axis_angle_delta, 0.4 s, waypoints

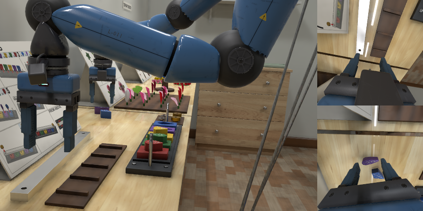R 621 -435 775, 0 0 -100, -98 -21 0, 62. L 521 263 823, 0 0 -100, -100 -3 0, 62. Camera 264 846 1016, 11 -98 -19, -99 -12 5

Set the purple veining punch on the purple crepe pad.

right position: 0.0 0.0 -2.8; rotation: 0.34 0.86 -0.37 0.2
left position: 0.0 0.0 -2.7
